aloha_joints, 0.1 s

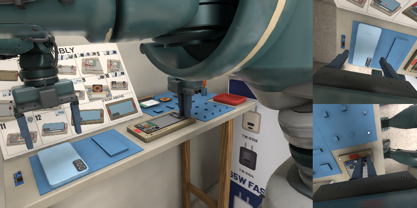R joints 73 25 -87 118 -106 93 2, 331 -40 30, -1 0 -100, -100 -2 1, 13. L joints 86 79 -92 122 -94 86 43, 362 341 74, 0 0 -100, 1 -100 0, 92. Torso joints 379. Base. Camera -116 395 271, 77 -56 -31, -60 -80 -6
[1.505, 1.377, -1.600, 2.125, -1.635, 1.500, 0.758, 0.83, 1.269, 0.432, -1.521, 2.066, -1.842, 1.631, 0.031, 0.12, 0.379, 0.000, 0.000, 0.000]

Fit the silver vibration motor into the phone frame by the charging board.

[1.505, 1.377, -1.600, 2.125, -1.635, 1.500, 0.758, 0.83, 1.274, 0.432, -1.516, 2.069, -1.836, 1.636, 0.033, 0.12, 0.379, 0.000, 0.000, 0.000]
